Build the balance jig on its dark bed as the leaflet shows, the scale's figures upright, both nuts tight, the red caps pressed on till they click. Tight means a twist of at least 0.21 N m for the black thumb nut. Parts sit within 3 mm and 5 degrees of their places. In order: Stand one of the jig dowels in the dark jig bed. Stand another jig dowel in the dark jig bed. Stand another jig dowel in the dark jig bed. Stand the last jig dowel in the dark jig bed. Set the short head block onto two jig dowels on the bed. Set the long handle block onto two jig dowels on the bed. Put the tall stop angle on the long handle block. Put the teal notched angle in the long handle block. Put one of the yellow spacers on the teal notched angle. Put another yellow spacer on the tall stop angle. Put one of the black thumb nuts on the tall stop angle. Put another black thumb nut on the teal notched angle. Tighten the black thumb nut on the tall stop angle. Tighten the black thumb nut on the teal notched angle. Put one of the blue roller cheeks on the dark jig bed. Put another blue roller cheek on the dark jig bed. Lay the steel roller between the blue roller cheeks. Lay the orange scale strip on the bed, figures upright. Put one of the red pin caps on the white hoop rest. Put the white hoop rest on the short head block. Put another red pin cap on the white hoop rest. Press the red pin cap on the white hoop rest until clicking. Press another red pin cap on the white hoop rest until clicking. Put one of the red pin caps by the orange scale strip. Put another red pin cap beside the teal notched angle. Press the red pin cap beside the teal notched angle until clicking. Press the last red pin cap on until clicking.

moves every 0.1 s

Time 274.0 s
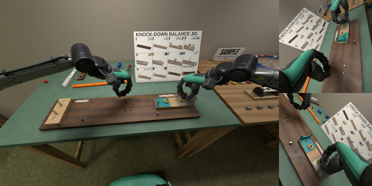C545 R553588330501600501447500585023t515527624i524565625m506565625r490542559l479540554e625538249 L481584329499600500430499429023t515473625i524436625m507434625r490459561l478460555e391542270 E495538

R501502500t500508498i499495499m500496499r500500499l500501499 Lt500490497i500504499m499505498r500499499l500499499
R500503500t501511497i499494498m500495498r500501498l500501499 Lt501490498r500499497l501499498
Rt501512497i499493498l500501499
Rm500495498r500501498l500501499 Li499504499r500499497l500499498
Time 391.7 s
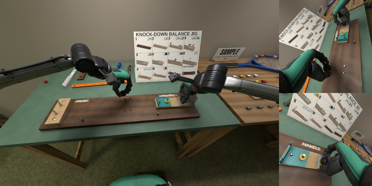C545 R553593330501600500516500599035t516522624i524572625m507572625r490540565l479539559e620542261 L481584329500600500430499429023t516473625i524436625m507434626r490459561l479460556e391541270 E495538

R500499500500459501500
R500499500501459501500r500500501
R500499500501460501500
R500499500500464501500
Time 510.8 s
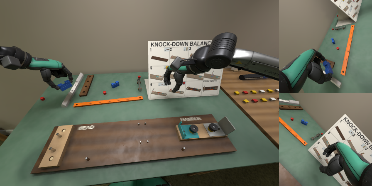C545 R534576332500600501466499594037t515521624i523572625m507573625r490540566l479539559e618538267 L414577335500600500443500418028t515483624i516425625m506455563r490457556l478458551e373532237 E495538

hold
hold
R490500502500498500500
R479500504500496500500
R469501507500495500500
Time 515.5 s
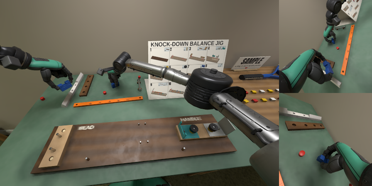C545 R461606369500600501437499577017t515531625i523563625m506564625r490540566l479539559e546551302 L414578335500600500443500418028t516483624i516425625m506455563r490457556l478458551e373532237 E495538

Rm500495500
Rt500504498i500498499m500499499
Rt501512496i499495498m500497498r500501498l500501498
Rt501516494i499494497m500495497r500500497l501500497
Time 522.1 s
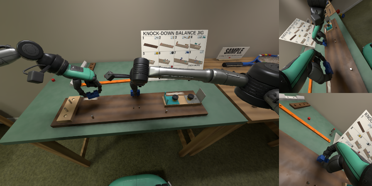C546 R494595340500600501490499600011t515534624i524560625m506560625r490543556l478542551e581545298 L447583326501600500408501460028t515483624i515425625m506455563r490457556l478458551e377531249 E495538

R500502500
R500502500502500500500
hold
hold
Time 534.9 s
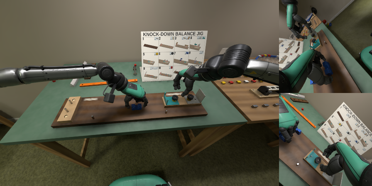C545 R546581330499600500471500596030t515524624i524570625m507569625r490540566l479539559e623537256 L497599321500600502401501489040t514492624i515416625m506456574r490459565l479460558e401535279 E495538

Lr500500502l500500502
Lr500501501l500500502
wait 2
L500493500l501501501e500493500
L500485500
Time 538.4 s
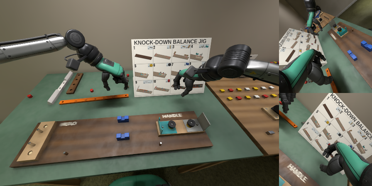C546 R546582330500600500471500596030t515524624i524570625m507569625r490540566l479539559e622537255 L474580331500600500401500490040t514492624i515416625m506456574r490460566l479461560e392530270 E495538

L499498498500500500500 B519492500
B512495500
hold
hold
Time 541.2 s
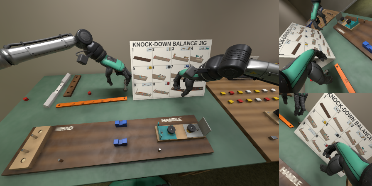C545 R546581330500600501471499596030t515524624i524570625m507569625r490540566l479539559e623537257 L474584346500600499401500490059t515490625i523416626m506416625r490460566l479461559e400533278 E495538

L502509524t500490500i500511500m500512500e518503513
L503511525t500490500i500512500m500512500e521506513
L503513525t500491500i500505500m500505500e522508513
L503511526t500498500i500505500m500505500
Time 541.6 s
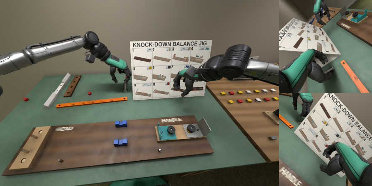C545 R546581330500600500471499596030t515524624i524570625m507569625r490540566l479539559e623537256 L475588356500600499401500490037t515479625i524427626m506427625r490460566l479461559e409535284 E495538

L502513525t500497500
L503512525t500498499i500504499m500503499r500500499
L504514524t500499500i500501500m500501500
L504517517t500498500i500502500m500501500
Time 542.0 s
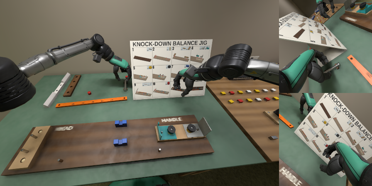C545 R546581330500600500471499596030t515524624i524570625m507569625r490540566l479539559e623537256 L476594366500600499401500490032t515478624i524430625m506430625r490460566l479461559e422539290 E495538

L503518508t500492498i500504499m500504499r500500499l500499499
L502518502t500499500i501500500m500501500r500500501l500500501
L501514500i500498500m500499500r500500501l500500501
L501508500
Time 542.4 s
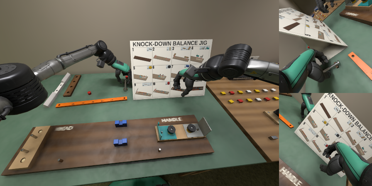C545 R546581330500600500471499596030t515524624i524570625m507569625r490540566l479539559e623537256 L477601368500600499401500490030t515476624i524431625m506431625r490460566l479461560e427543291 E495538

hold
hold
hold
L500502500i500501500
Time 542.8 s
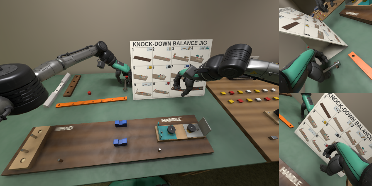C545 R546581330500600500471499596030t515524624i524570625m507569625r490540566l479539559e623537256 L477601368500600500401500490031t515476624i524430625m506430625r490460566l479461560e427543291 E495538

L500505500t500499500i501500500
L501508500i500501500m500501500
L500509500501500500500t500498500i500502500m500502500
L500509500t500496500r500500499l500500499
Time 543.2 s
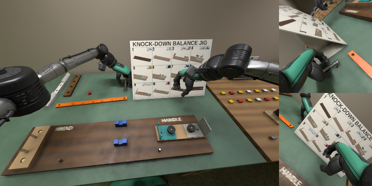C545 R546581330500600500471499596030t515524624i524570625m507569625r490540566l479539559e623537256 L478604368500600500401500490029t515475624i524431625m506431625r490460566l479461560e427545291 E495538

L499509501t500499500l501500500
L500507500
L500505500
hold
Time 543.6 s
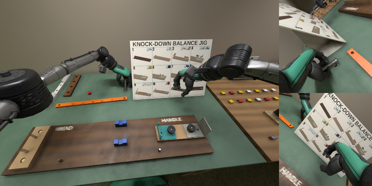C545 R546581330500600500471499596030t515524624i524570625m507569625r490540566l479539559e623537256 L477608368500600501401500490027t515474624i524432625m506432625r490460566l479461560e428547291 E495538

hold
hold
Lt500495500i500505500m500505500
Lt500489500i500511500m500511500
Lt500497500i500501500m500501500
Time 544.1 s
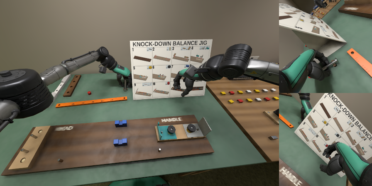C545 R546581330500600500471499596030t515524624i524570625m507569625r490540566l479539559e623537256 L477607368500600501401500490014t515468625i524439626m506439625r490460566l479461560e428547291 E495538

Lt501490498i499504499m500504499r500500498l500500498
Lt500498500i500504500m500503500r500500501l499500500
Lt500497500i500504500m500504500r500500501
Lt500504500i500504500m500504500l500500501
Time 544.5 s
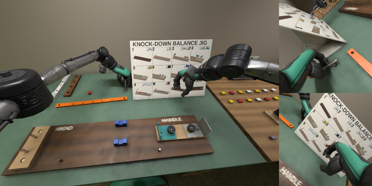C545 R546581330500600500471499596030t515524624i524570625m507569625r490540566l479539559e623537256 L477607368500600501401500490009t515465624i524441625m506441625r490460566l478461559e428547291 E495538

Lt500495498i500501499m500501499
Lt501487495i499504498m499504497r500500497l501499498
Lt502480493i499507497m499507496
Lt502483494i498508497r500500497l501500497
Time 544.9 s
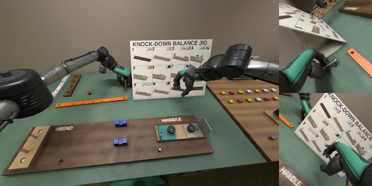C545 R546581330500600500471499596030t515524624i524570625m507569625r490540566l479539559e623537256 L477608368500600501401500490005t515462623i524442625m506442624r490460564l479460558e428547291 E495538

Lt502486495i498509497m500508497r500500497l501500498
Lr500500497l500500498
Lt501486495r500500497l500500498
Lt501485495r500500497l500500498
hold
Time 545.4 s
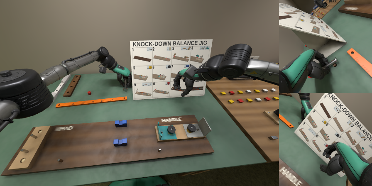C545 R546581330500600500471499596030t515524624i524570625m507569625r490540566l479539559e623537256 L477608368500600501401500490005t515463623i523443625m506442624r490460560l479460555e428547291 E495538

Lr500499497l500499498
L500498499
L500496500
L500493500i499509497m499508497r499499499l500499498
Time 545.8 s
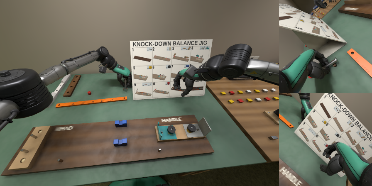C545 R546581330500600500471499596030t515524624i524570625m507569625r490540566l479539559e623537256 L477607368500600501401500490005t515463623i523443625m506442624r490459558l479460553e428547291 E495538

L500491499e499492500
L500490499e498492500
L500489500t501484494r500499499e499493501
L500491500
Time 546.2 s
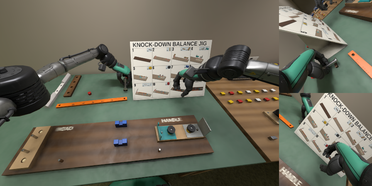C545 R546582330500600500471500596030t515524624i524570625m507569625r490540566l479539559e623538257 L478604368500600501401500490005t515463623i523443625m506443625r490458557l478459551e428544291 E495538

L499492500
hold
L500498500
hold
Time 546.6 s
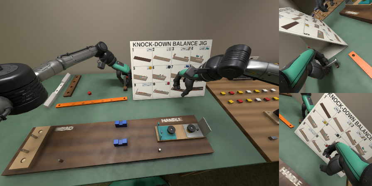C545 R546581330500600500471499596030t515524624i524570625m507569625r490540566l479539559e623537256 L477602368500600501401500490005t515463623i523443625m506443625r490458556l478459551e427543291 E495538

hold
hold
L498494494
L496488488
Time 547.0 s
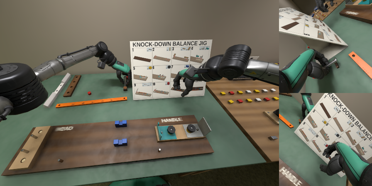C545 R546581330500600500471499596030t515524624i524570625m507569625r490540566l479539559e623537256 L477602368500600500401500490005t515463623i523443625m506443625r490458556l478459551e425543290 E495538

L495482482
L495480478
L496481474
L497485471499501499500
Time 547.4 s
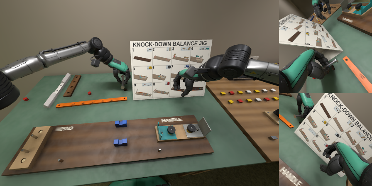C545 R546581330500600500471499596030t515524624i524570625m507569625r490540566l479539559e623537256 L475593359499600501401500490005t515463623i523443625m506443625r490458556l478459551e412538286 E495538

L499488468e472490485
L500490467e474489485
L501491466e476491484
L501492466e478493484
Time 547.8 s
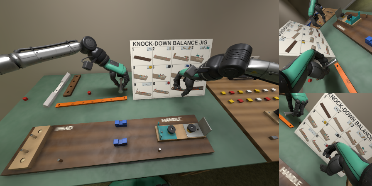C546 R546581330500600500471500596030t515524624i524570625m507569625r490540566l479539559e623537256 L475589345500600501400500490005t515463623i523443625m506443625r490458556l478459551e401534279 E495538

L502493466500500500500
L502496466
L503497466
L503499466
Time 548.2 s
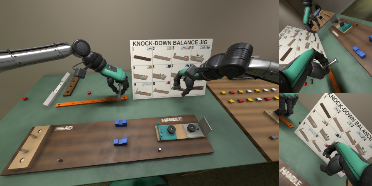C546 R546580330500600500471499596030t515524624i524570625m507569625r490540566l479539559e623537256 L476587330500600501400500490005t515463623i523443625m506443625r490458556l478459551e393532272 E495538

L504500466e487495486
L504499466
L504499466
L504499466500499500500
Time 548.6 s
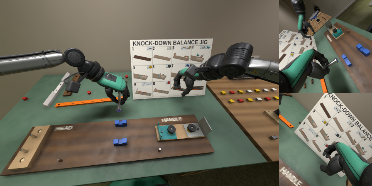C546 R546580330500600500471499596030t515524624i524570625m507569625r490540566l479539559e623537256 L478586316500600501400500490005t515463623i523443625m506443625r490458556l478459551e387530265 E495538

L505500466
L505500465e492496487
L504501465e492496487
L503502467
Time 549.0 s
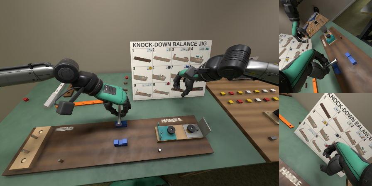C545 R546581330500600501471499596030t515524624i524570625m507569625r490540566l479539559e623538257 L480588302500600502401500489005t515463623i523443625m506443625r490458556l478459551e383530260 E495538

L502508471
L502510477
L502511482
L502508487
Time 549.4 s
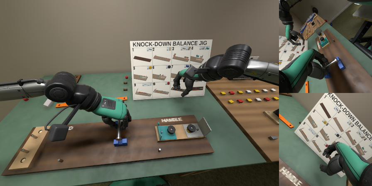C545 R546581330500600500471500596030t515524624i524570625m507569625r490540566l479539559e623537256 L481591291500600501401500489005t515463623i523443625m506443625r490458556l478459551e381531256 E495538

L501504493
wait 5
L500500500
hold
hold
hold
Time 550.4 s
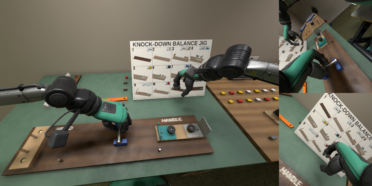C545 R546581330500600500471499596030t515524624i524570625m507569625r490540566l479539559e623537256 L481593290500600501401500489005t515463623i523443625m506443625r490458556l478459551e381532256 E495538

L500502500
L500504500
L500505500501499501500
L500504500
